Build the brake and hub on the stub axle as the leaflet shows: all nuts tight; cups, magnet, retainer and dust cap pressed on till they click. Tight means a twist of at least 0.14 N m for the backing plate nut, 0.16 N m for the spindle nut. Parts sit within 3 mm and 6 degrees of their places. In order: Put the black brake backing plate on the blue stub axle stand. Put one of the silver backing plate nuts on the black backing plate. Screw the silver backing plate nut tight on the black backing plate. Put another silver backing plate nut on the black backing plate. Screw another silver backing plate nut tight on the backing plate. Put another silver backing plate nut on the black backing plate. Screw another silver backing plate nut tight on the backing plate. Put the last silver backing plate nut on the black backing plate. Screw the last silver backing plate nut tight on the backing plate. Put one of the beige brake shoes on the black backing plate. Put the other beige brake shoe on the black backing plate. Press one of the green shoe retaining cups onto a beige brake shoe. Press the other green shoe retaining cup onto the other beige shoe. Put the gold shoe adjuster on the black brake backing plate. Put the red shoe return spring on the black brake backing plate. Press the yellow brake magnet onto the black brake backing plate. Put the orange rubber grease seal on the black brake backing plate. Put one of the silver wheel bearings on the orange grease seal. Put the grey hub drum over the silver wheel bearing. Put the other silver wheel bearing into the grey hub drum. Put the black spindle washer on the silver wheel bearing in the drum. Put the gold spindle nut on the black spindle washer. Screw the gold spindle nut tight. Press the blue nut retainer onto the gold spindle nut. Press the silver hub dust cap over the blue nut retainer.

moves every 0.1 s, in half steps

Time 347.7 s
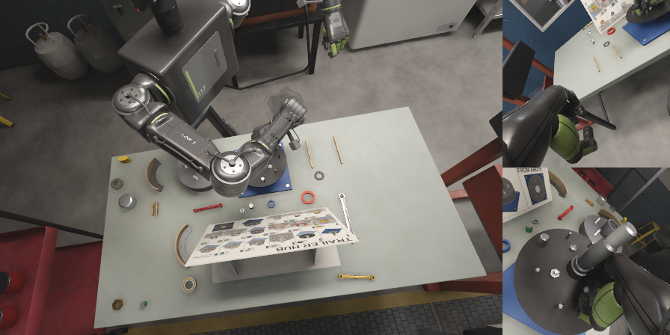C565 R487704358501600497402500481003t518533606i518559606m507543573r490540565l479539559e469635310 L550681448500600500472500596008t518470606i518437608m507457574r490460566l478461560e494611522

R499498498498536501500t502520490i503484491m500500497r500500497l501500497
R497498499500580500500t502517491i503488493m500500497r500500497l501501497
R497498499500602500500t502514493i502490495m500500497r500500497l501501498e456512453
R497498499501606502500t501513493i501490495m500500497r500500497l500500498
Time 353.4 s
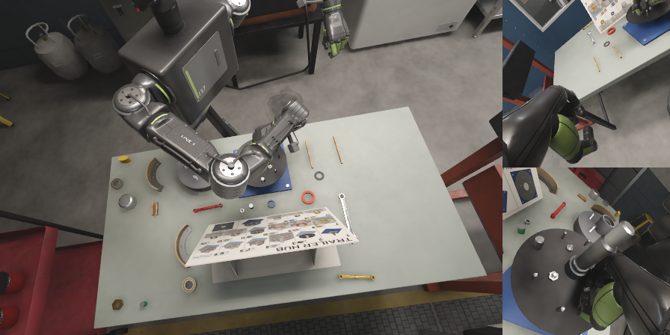C565 R487704358500600497400500500002t517534605i518560606m507543572r490541564l479540558e467637308 L550681448500600500472500596008t518470606i518437608m507457574r490460566l478461560e494611522

R494498499501604502500t501503499m500500499
R494498499501606502500i500498500e441510446
R496498501503604501500t501505498i500498499m500500499r500500499l500500499
R498496501502580499500t501504499
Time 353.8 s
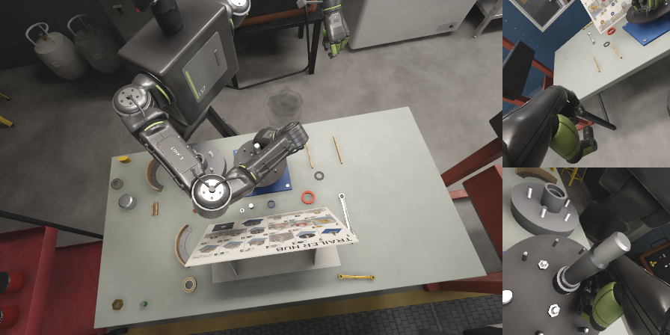C565 R487704358498600497428500569001t517535605i518559607m507543571r490541563l479540557e455639297 L550681448500600500472500596008t518470606i518437608m507457574r490460566l478461560e494611522

R497496502502538499500t501500500i500501500m500500501r500500501l500500501
R497498502500488500500t501497501i500503501m500500502r500500502e513494508
R497500502500440500500t500496501i499504501l500500502
R498500501500412500500t500496501m500500502r500500502l500500502
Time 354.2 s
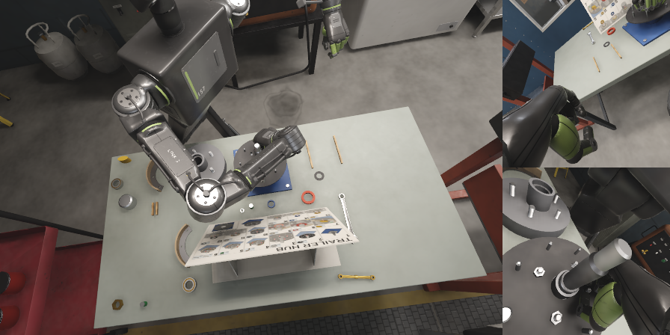C565 R487704358498600498425500566005t518532606i518562607m507543572r490541564l479540558e456639297 L550681448500600500472500596008t518470606i518437608m507457574r490460566l478461560e494611522

R497500499500400500500m500500502e561492555
R496500498499398498500t500499500
R495500496499400498500
R496498498497422499500t500503498i500498499e537486540
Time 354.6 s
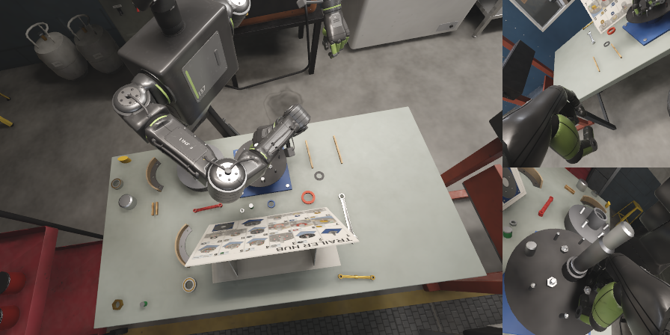C565 R487704358500600498400500498008t517530607i518564607m507543574r490541566l478539559e467637308 L550681448500600500472500596008t518470606i518437608m507457574r490460566l478461560e494611522

R497498499497460499500t501512495i502490496m500500498r500500498l501500498
R497498499500512500500t503521489i504482489m500500497r500500497
R497498499500562500500t503522487i504481488m500500497l501500497
R496498501500594500500t503520488i504483489m500500497r500500497e463510460
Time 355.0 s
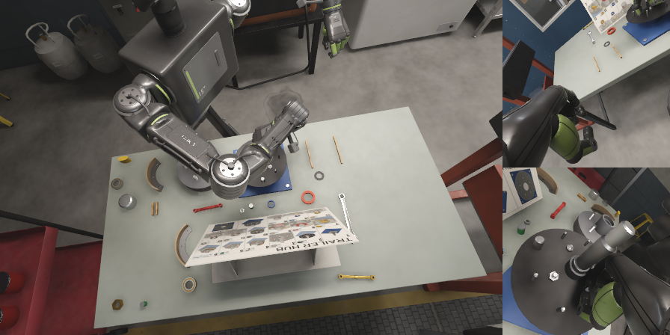C565 R487704358500600497400500501002t517534605i518559606m507543571r490541563l479540557e467637308 L550681448500600500472500596008t518470606i518437608m507457574r490460566l478461560e494611522

R496498501501604502500t502517491i503485492m500500497l500500498
R496498501503606501500i503486492m500500497r499500497l500500498
R498498504502606499500t505515492i502488493m500500497l500500498e433508444
R499498506502582499500t504508496i501494496m500500499r500500499l500500499
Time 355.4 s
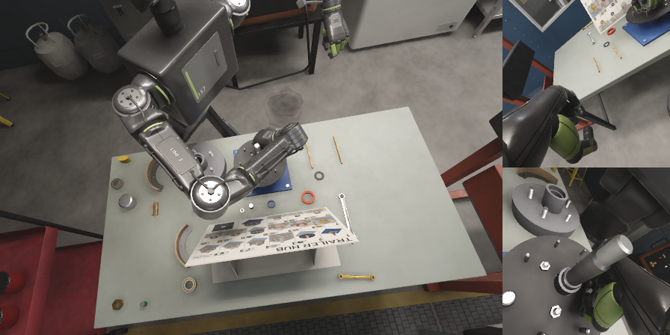C565 R486704358498600497428501569001t513534606i518559606m507543567r490540560l479540555e455639296 L549681447500600500472500596008t518470606i518437608m507457574r490460566l478461560e494611522

Rt501500499i500501500m500500502r501500501l500500501
R503498505501486502500t499497500i500503500m500500502
R503498505500440500500t499497501i500504501
R501498504499412498500t499498500r500500501e564492551
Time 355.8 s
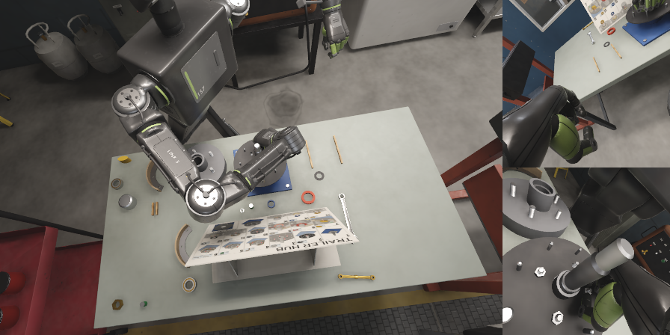C565 R487704358498600498425500566004t514532606i519561606m507543569r491540561l479540555e456640297 L550681448500600500472500596008t518470606i518437608m507457574r490460566l478461560e494611522

R497498499499400498500t501499500m500500501r500500502l501500501
R496500498499398498500
R495500496499400498500t502499500i499501500m500500503r499500502l500500502e549486551
R496498498497424499500m500500504r499500502
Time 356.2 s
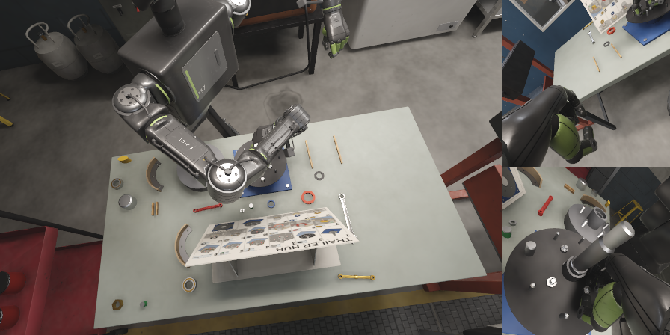C565 R487704358501600498400501498006t515531606i518562607m507543570r491540563l479540557e467637308 L550681448500600500472500596008t518470606i518437608m507457574r490460566l478461560e494611522

R497498499498462501500t502499501l500500502
Ri500501501r500500502
Rl500500501
hold
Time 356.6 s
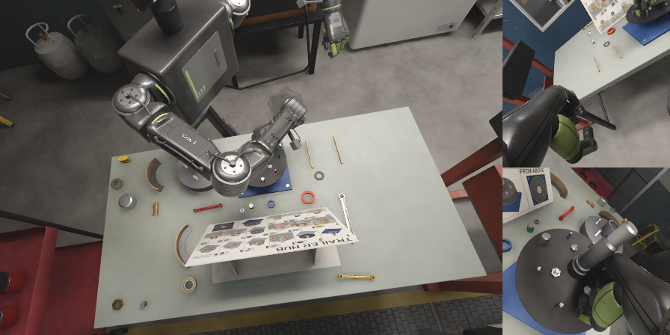C565 R487704358500600497402500481007t517531607i518563608m507543573r490540565l479540559e469636311 L550681448500600500472500596008t518470606i518437608m507457574r490460566l478461560e494611522

Rm499500501
Rt500504500i500496500l500499501
R497498499500498500500t501507497i501494497m500501500l501500500
R497500499500504500500t502515493i503487493m500500497r500500497l501500498
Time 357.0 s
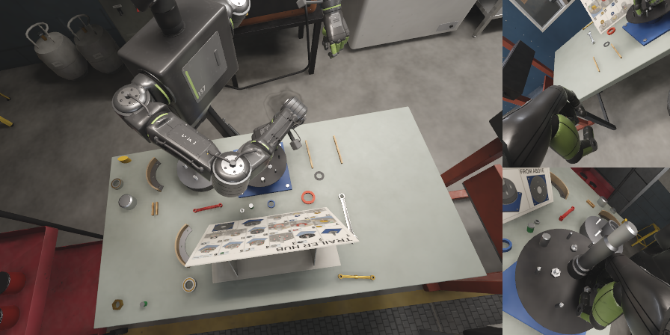C565 R487704358500600497402500481002t518534606i519559606m506543574r490540566l479539559e469636311 L550681448500600500472500596008t518470606i518437608m507457574r490460566l478461560e494611522

R497500499500540500500t503521487i504482488
R496498501500580500500t502518490i502486492m500500497r500500497l501500497e468508464
R496498501500598500500t502516491i501487493m500500497r500500497
R496498501502604499500t504514492i501488494m500500497l500500498
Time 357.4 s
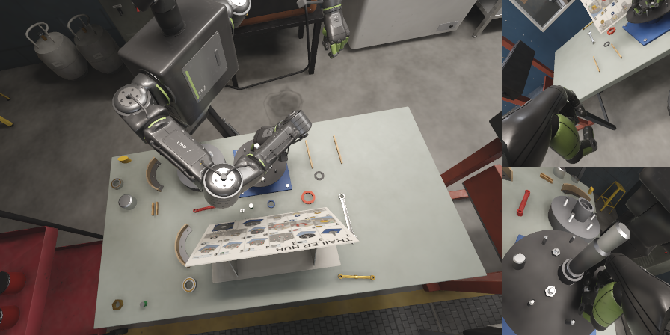C565 R487704358499600497407500538000t515535606i525557606m506543569r490540561l479539556e464638304 L550681448500600500472500596008t518470606i518437608m507457574r490460566l478461560e494611522

R494498499503604501500t504513492i497490494m500500497r500500497l500500498e435510443
R496496501503596501500t504509495i496493496
R500496507502558499500t501503499i503497498m500500501r500500501l501500500
R504496509502512499500t498498501i506500500l500500501
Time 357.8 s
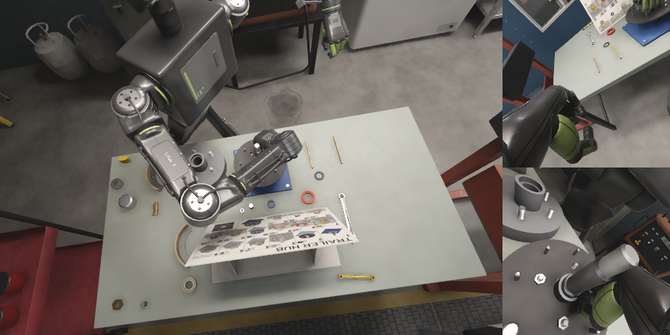C565 R486704358498600498440500580000t518536606i522555605m506543568r490540560l479539555e451640294 L549681447500600500472500596008t518470606i518437608m507457574r490460566l478461560e494611522

R503496508500460500500t498496501i505504501
R499498506499422498500t498496501i503505501l500500501e559490544
R497500502499402498500i502503500
R494500499499396498500t500499500i499502501m500500502r500500502l500500502
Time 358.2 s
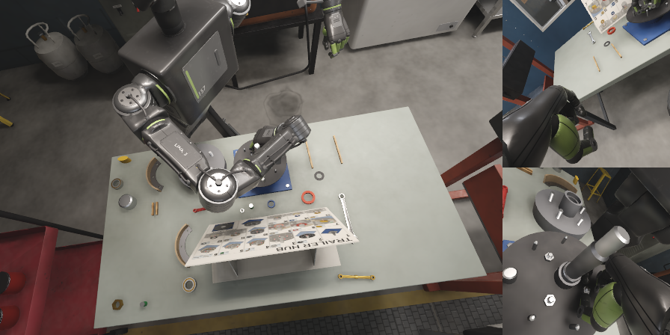C565 R487704359499600497406500535005t515532607i526560606m506543569r490540561l479539556e461638301 L550682448500600500472500596008t518470606i518437608m507457574r490460566l478461560e494611522

R495500496499398498500t501499499i497502501m500500503e554488555
R498500497499406498500t502501499i495501501m500500505r500500504l500500504
R497498499497438499500t502502499i494500500
R497498499498482501500t502509496i497493497m500501500r500501500l501500500
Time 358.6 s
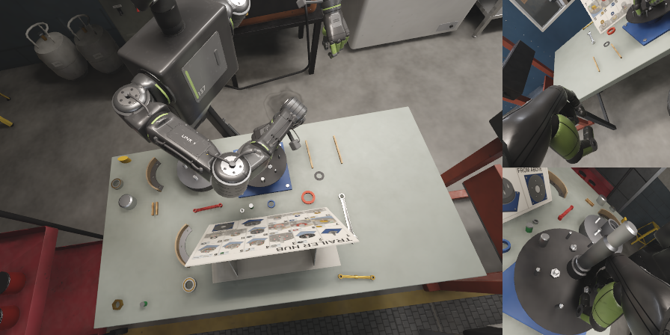C565 R487704358501600497402500481004t517532606i519561607m506543574r490540565l479539560e469637310 L550681448500600500472500596008t518470606i518437608m507457574r490460566l478461560e494611522

R497498499500536500500t502516492i500486493m500500497r500500497l500500497
R497498499500580500500t502519490i502484491l501500497e469510465
R497498499501600502500t502515493i502489495m500500497r499500497l501500497
R498498501503604501500t504513493i502490495m500500497r500500497e449508450
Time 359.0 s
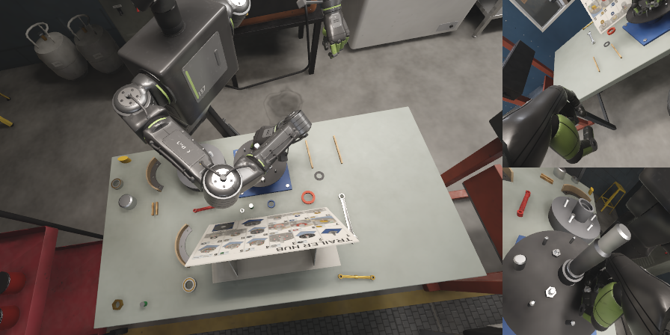C565 R487704358499600497407500538001t514534606i520559607m506544570r490540562l479539556e463638304 L550681448500600500472500596008t518470606i518437608m507457574r490460566l478461560e494611522

R497498502502604499500t505512494i500491495m500500497l500500498
R498498504502598499500t504509496i500493497
R499498506503560501500t500503499i500498499m500500501r499500500l500500501
R503496505502512499500t497498500i501502500m500500502r499500501
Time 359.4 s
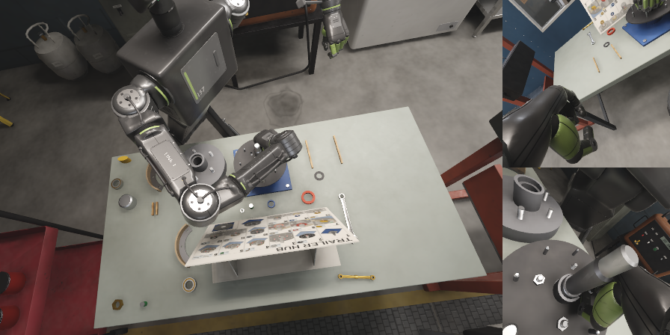C565 R486704358498600498441500580001t516535606i519558607m506543569r490540560l479539555e451640294 L549681448500600500472500596008t518470606i518437608m507457574r490460566l478461560e494611522

R504498507500460500500t497496500i500504500e537492526
R502500506499422498500r500500501e559490544
R497500502499402498500
R494500499499396498500t501499500i500502500m500500501r500500501l500500501
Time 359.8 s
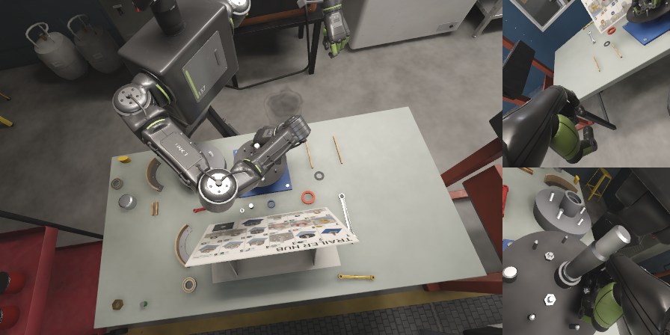C565 R487704359499600498406500535006t513531606i519562607m506543570r490540562l479539556e461639301 L550682448500600500472500596008t518470606i518437608m507457574r490460566l478461560e494611522

R495500496497398499500t502499500i499502501m500500503r500500502l500500502e553488553
R495500496497406499500t504503500i499497501m500500504r500500504l500500504
R496498498499440498500t504506498i500495499m500500502r500501503l500500502
R497498499500484500500t503515493i502487493m500500498r500501499l500500499
